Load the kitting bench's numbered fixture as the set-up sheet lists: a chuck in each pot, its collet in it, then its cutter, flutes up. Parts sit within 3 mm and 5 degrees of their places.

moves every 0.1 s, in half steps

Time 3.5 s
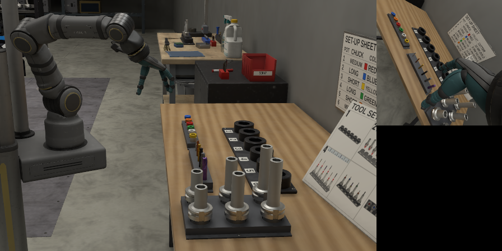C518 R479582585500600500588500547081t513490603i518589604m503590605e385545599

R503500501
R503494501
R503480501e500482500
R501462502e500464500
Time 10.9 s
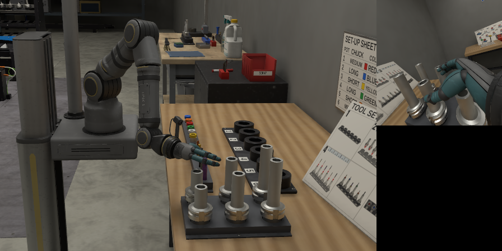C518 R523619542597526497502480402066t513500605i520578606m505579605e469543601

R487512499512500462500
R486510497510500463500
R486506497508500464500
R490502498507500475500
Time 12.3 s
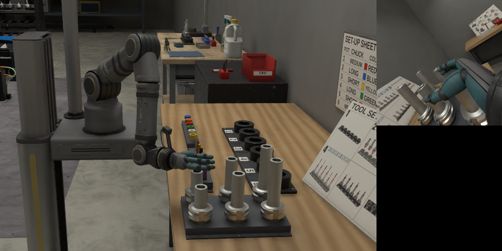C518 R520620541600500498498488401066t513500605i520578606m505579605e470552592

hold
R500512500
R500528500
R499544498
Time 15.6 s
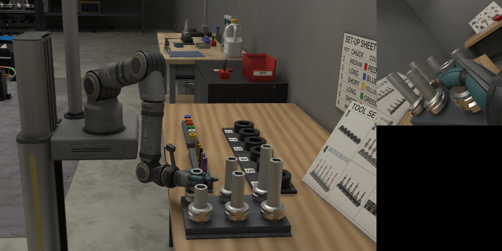C518 R523633541600500498498487401000t522561583i518564605m504526564e475564588

R501482502m502499488
R501464502
R500444504
R503432507501502502500
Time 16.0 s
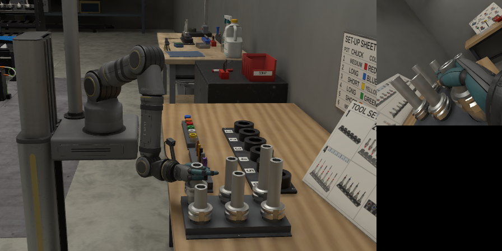C518 R523627541600499498498487401000t522562583i519565605m505526563e473560589

R511420521
R522414536498500501500
R538414558
R551424574496500500500i500497499
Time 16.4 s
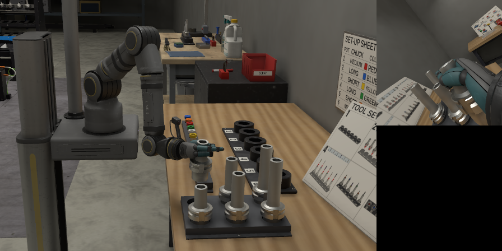C518 R528612549600499497497487401000t522562583i519565605m505526562e470547597

R563442586
R572458591496500502500i501498499
R577472593498500501500
R581482594498500501500
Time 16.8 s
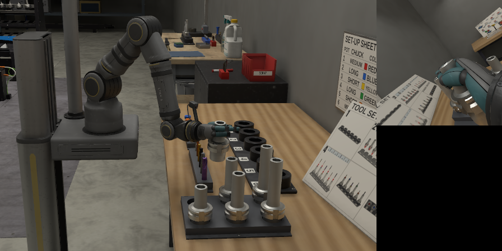C518 R541605566600497497497485401000t522562582i520564604m505526562e470540607

R582492591496500502500
R584498590
R585502588496498502500
R587508587
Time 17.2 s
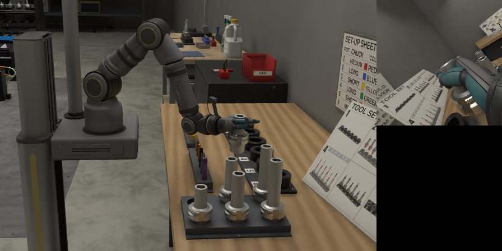C518 R558605583600496497497482402000t522562582i520564604m505526562e477543614

R587514582496500502500
R588518580
R589522575
R587528572498500501500
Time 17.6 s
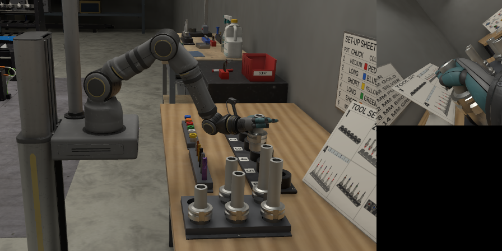C518 R575609598600496497496481402000t522562582i520564604m505526562e486552619

R577532558
R563534545496498502500
R537532526
R515528511
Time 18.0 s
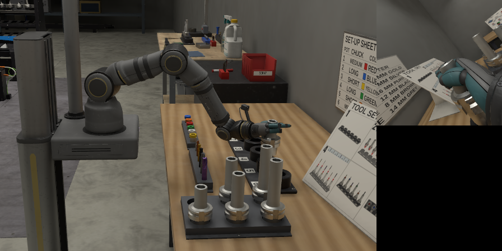C518 R586617606600495497496480402000t522562582i520564604m505526562e493564624

R503516501499500503500
hold
hold
hold
R499496498500500504500
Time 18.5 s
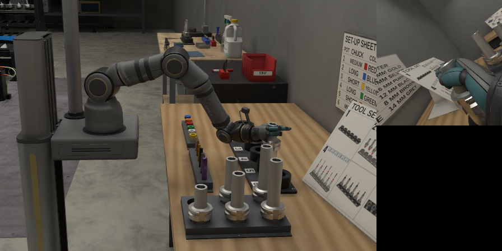C518 R586618606600495497496479402000t522562582i520564604m505526562e494567624

hold
R499502498498500505500
R501510497495500504500
R501516497
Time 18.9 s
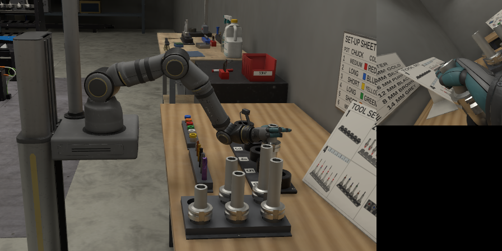C518 R586620606600496497497478403000t522562582i520564604m505526562e494568624

R499516498498500505500
R499514498
R499510498
R499506498
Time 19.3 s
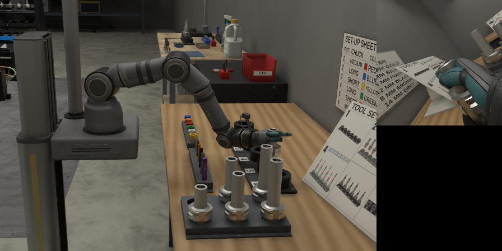C518 R587623606600497497497477403000t522562582i520564604m505526562e495570624

R498500501
hold
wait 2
R497496499
R495494498
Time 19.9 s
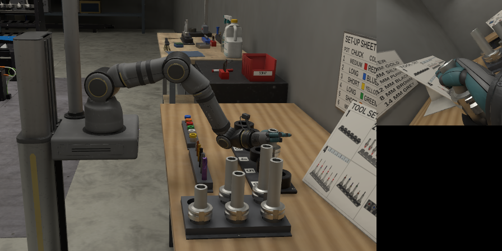C518 R586624606600497497497477403000t522562582i520564604m505526562e495571624

hold
hold
hold
R498504501
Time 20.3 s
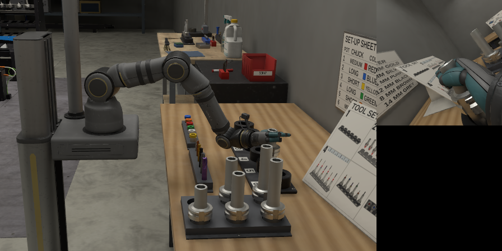C518 R586624606600497497497477403000t522562582i520564604m505526562e495570624

R498514501
R496520502
R496522500
R497522499
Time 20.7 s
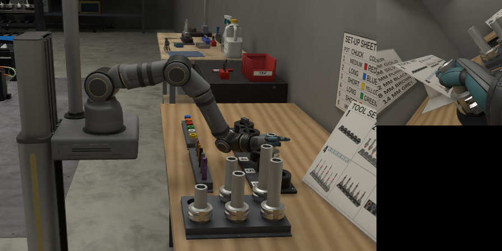C518 R586628606600497497497477403000t523562582i520564604m505526563e496574624

R497520499
R497512499
hold
hold
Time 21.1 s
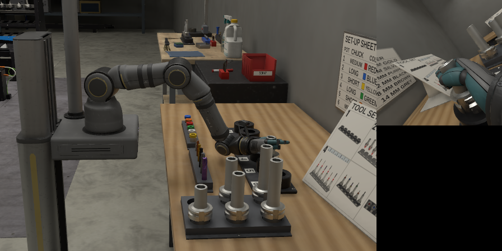C518 R586630606600497497497476403000t523562582i520564604m506526563e497576624

R499502498t499500502i500506500m500500507
Rt497477519i501517500m500504512
Rt497474518i500518499m500505513
Rt497473513i500518497m499507512
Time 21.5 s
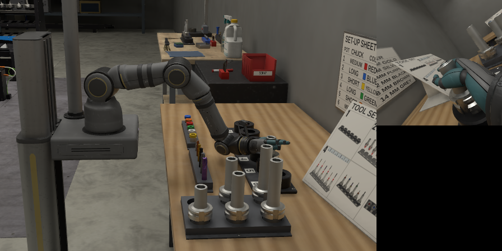C518 R585630606600498497497477403001t520542599i520581604m506529575e496575624

Rt497470508i500506499m499508512
R502502499500500496500t499471505i499497501m499509511
Rt500471503i498493503m499511511
Rt501479500m500512510
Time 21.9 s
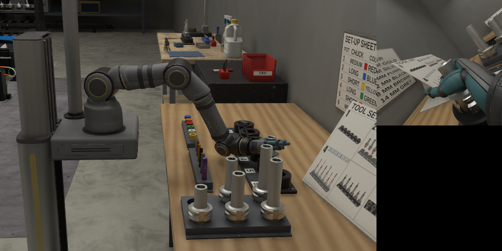C518 R585630606600496497496477403040t519508606i519581605m504541590e497576624

Rt501488499m500513509
Rt501494499m500514508
Rm499515507
Rt501499500m499516506
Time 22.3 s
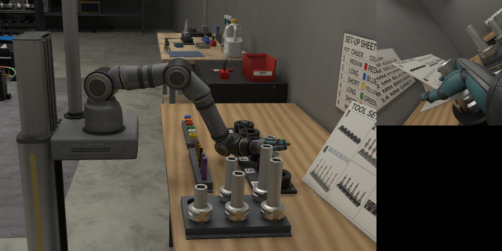C518 R585630606600496497496477403057t520499604i518579605m504559601e497577624

Rm499517504
R503492501t492501500i502499500m502517503
R503474501m502512502
R503454501
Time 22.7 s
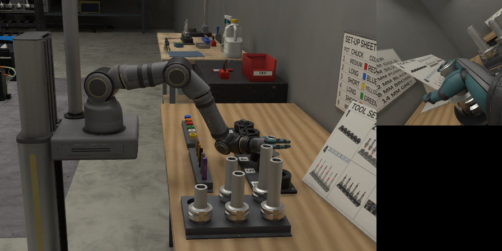C518 R585629606600496497497477403065t515500605i520578605m505577605e496575624

R502434499
R498428494
R493432488501498502500
R479440470503498501500
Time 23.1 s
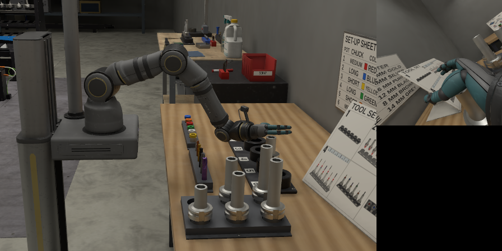C518 R584615605600497498497477403065t513500605i520578605m505579605e493564623

R461444445
R448450424503500501500
R438458411503500501500
R433468405503498501500
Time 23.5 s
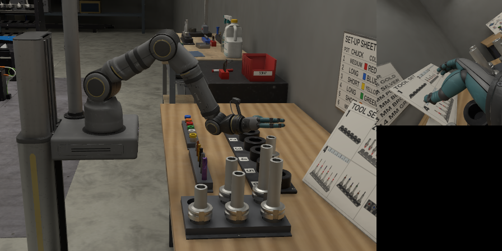C518 R574606590600497499498479402065t513500605i520578605m505579605e486552618

R431476403503498501500
R431482403503498501500
R430486402504500500500
R430490402504500500500
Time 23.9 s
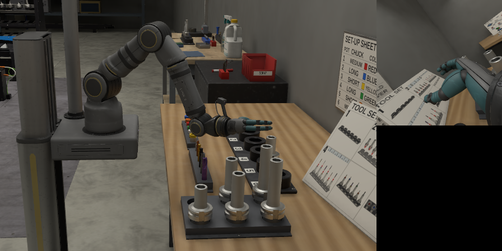C518 R561603572600498500499481402065t513500605i520578605m505579605e478545612

R430494402
R430498402503498501500
R430502402503498501500
R430504402503498501500
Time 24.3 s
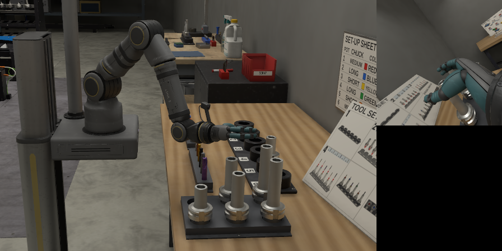C518 R547603553600499501500483401065t513500605i520578605m505579605e472543605

R430508402503500501500
R431512403503500501500
R431518403503500501500
R431524403503498501500
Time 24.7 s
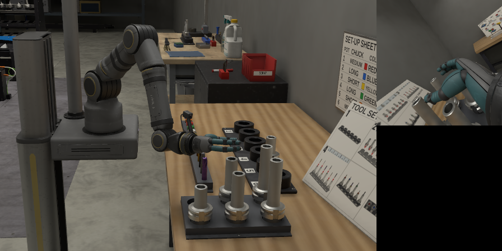C518 R534606534600499501501485401065t513500605i520578605m505579605e468546597

R431532405503498503500
R438540416
R448550429503500501500
R464550450503500501500
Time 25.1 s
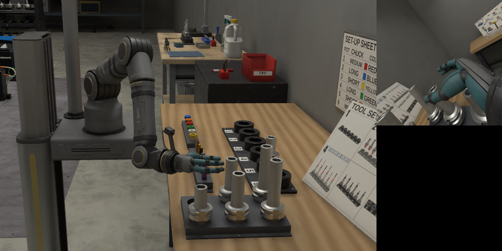C518 R522614519600500502502486401065t513500605i520578605m505579605e466554587

R479546472503500501500
R493532488
R499518498
hold
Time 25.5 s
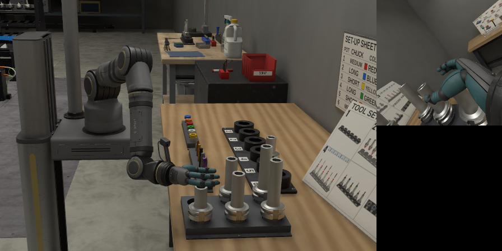C518 R521620516600500503503487401065t513500605i520578605m505579605e466560583

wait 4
R503498501
hold
R503500501
hold
hold
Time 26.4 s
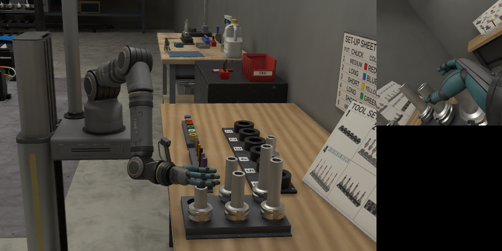C518 R521620516600500502502487401065t513500605i520578605m505579605e466560583

hold
R501512502
R501528502
R500544500
R502552499
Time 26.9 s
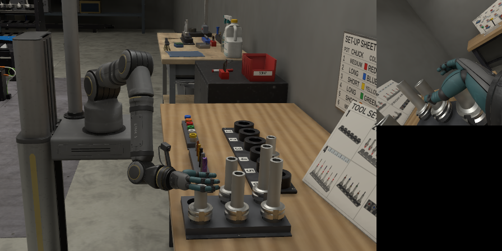C518 R521623516600500502502487401065t513500605i520578605m505579605e466564581

R504550500
R510540502
R517524504
R520512502
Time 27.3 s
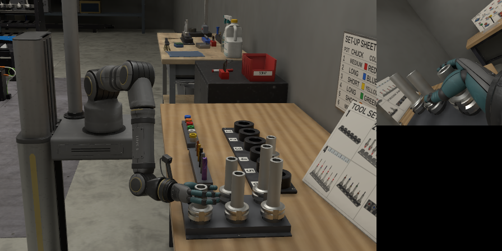C518 R522632516600500502502487401065t513500605i520578605m505579605e467571579

hold
hold
R503500501
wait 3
Rt501506500i497494500m498494500
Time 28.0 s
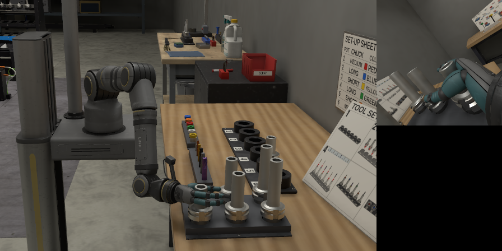C518 R524633516600500502502487401065t513500605i520578605m505579605e468571579

Rt503519500i497483500m498486500
Rt502523501i498484500m498490503
Rt503530496m500483496
Rt504533489i500495500m500483495
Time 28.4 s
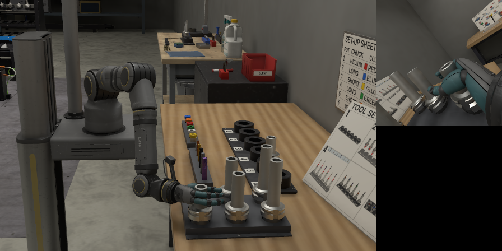C518 R524633516600500502502487401027t515523605i517562605m503565606e468571579

Rt505532484i500496500m501483494
Rt505528480i501496499m501485492
Rt504523480m501485491
Rt504518482i501500500m500486490
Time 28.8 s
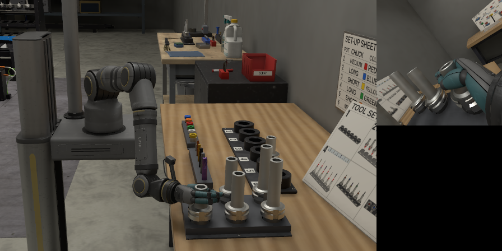C518 R524633516600500503503487401000t520557587i518559605m505543596e468571579

Rt503515482i500501500m499488489
Rt502514483i499501500m500489488
Ri498499500m501490488
R497498499i497497500m502492487
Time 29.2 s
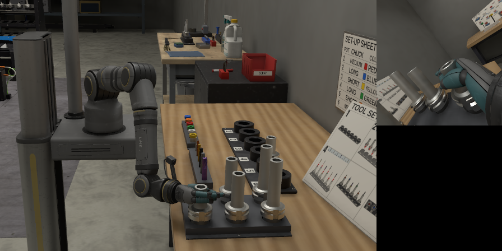C518 R525633517600500502502487401000t521560585i518563605m504529582e468571579

Ri498494500m503493487
hold
Ri502498500m498497489
Ri504496500m496495487
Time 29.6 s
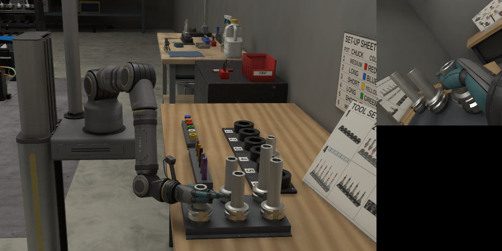C518 R524632516600500502502487401000t520560584i516563606m506526574e468571579

Ri504494499
Ri503491498
Ri500490498m499496493
R501496502i498490498m499496495
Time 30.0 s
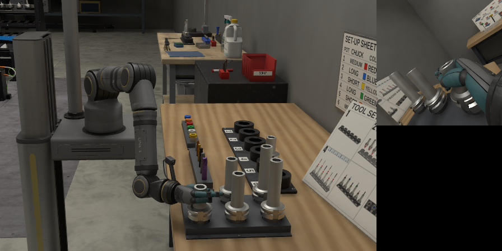C518 R524633516600500502502487401000t522560583i521561605m503525568e468572579

R501480502
R502462504
R502440504
R502426510
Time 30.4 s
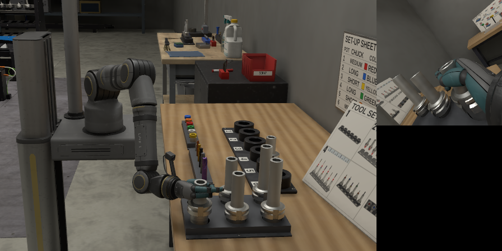C518 R524628516600499503502487401000t522560583i519561605m503524569e467567580

R501414528501500502500e499424538
R503406547
R508412575498500501500
R512424595
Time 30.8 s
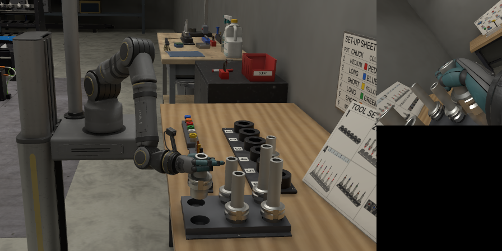C518 R525612524600499502502487401000t522560583i519561605m503524568e466552589

R517440612
R522452619498498501500
R527466623496498502500
R530476622496498502500
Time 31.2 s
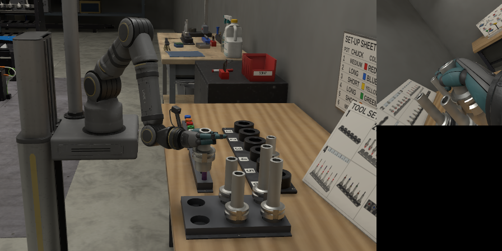C518 R528603546600498502502486401000t522560583i519561605m503524567e465540601

R533482623
R535488624498498501500
R538494625497498499500
R541500622
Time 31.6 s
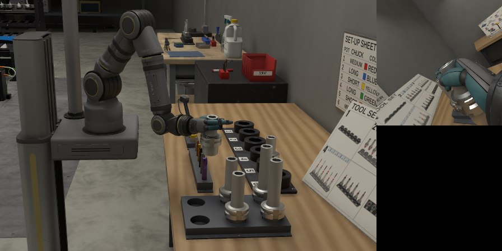C518 R534601569600497502502485401000t522560583i519561605m503524567e466536610

R543502621498500501500
R545506620
R546508617496500502500
R548510617
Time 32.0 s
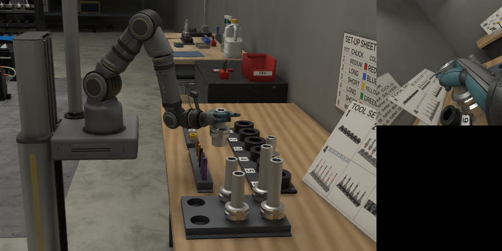C518 R543602592600496502501483401000t522560583i519561605m503523567e471537617

R549512616
R551514615499498503500
R554516612
R556516611
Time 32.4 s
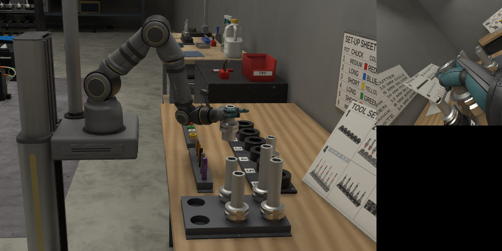C518 R553606614600496502502482402000t522560583i519561605m503523567e479543624

R558516610497498503500
R558518610
R561518607498500501500
R562520604498500501500
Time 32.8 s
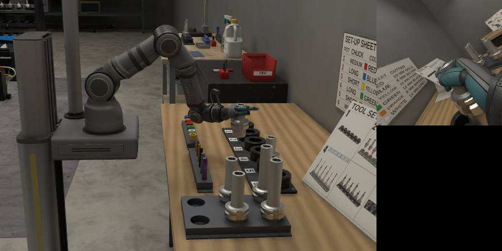C518 R564610635600496502502481402000t522560583i519561605m503523567e488552633

R565520601
R567518595
R561516583499498503500
R551514563
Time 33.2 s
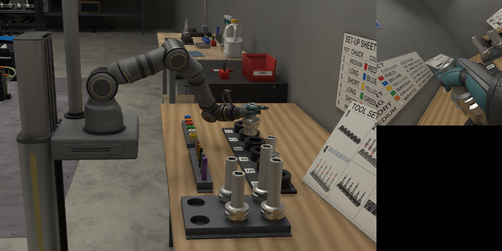C518 R577614654600495502501480402000t522560583i519561605m503523567e493565643

R531514537498498501500
R515514515
R505508502
hold
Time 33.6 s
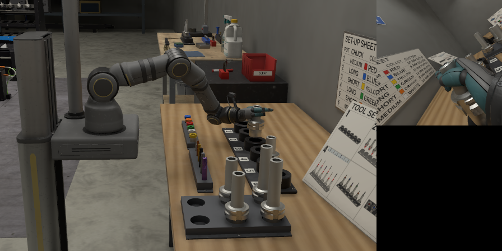C518 R581618660600494503501479402000t522560583i519561605m503523567e494572647

hold
R499496498500500504500
hold
R499494498
hold
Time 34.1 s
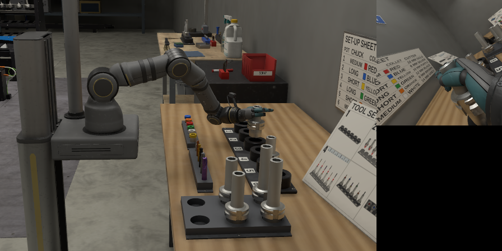C518 R581618660600495503502479402000t522560583i519561605m503523567e494572647

R498498496497500503500
R500508496494500502500
R501514497494500502500
R501516497
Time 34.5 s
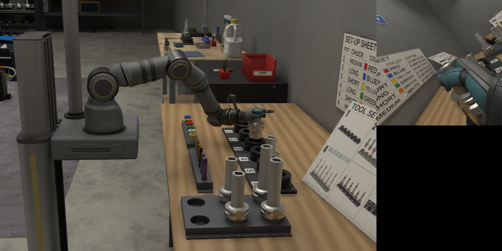C518 R581620659600495503502477403000t522560583i519561605m503523567e495573647

R501512497497500503500
R499512498
R499510498
hold
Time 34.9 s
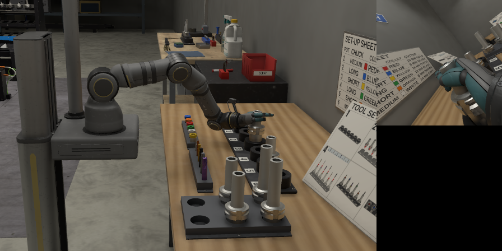C518 R582623659600495503502476403000t522560583i519561605m503523567e495576648

hold
hold
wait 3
R497494497
hold
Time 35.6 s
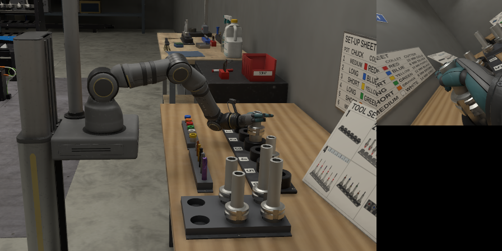C518 R581623659600495503502476403000t522560583i519561605m503523567e495576648

hold
hold
R499504498
R499512498
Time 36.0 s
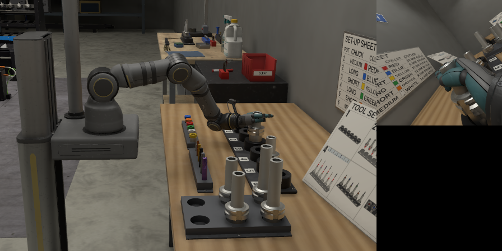C518 R581624659600496503502476403000t522560583i519561605m503523567e495576648

R499520498
R499522498
R499522498
R499518498
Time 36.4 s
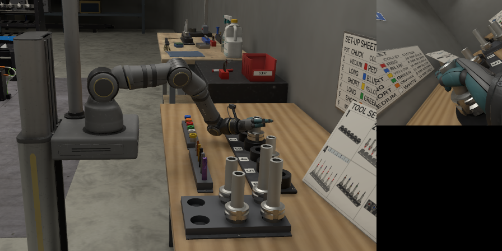C518 R582629659600495503502476403000t522560583i519561605m503523567e496581648

R499510498
R499502498
hold
hold
Rt498485514i501513500m501503510
